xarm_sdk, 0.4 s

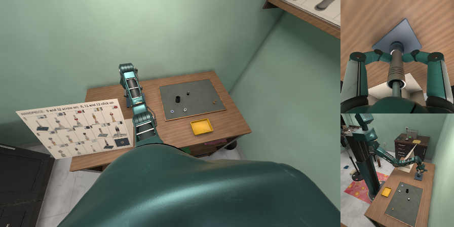R 668 24 900, 0 0 -100, -96 -28 0, 25, tips 0 -22 137, 17 10 136, -18 10 137. Base. Camera 98 -24 1494, 48 -19 -86, -36 -93 0
arm.set_servo_cartesian([668.2, 23.8, 900.4, -179.8, 0.1, -73.8])
arm.set_gripper_position(145)
arm.move_thumb(0.0, -21.8, 136.5)
arm.move_index(17.5, 10.1, 136.3)
arm.move_middle(-18.1, 10.4, 136.9)
base.move(0.0, 0.0, 0.0)

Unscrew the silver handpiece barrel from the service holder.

arm.set_servo_cartesian([667.9, 23.3, 900.1, -180.2, 0.2, -49.9])
arm.set_gripper_position(45)
arm.move_thumb(0.0, -13.0, 130.6)
arm.move_index(5.5, 3.0, 128.3)
arm.move_middle(-5.1, 2.7, 127.7)
base.move(0.1, 0.1, 0.0)
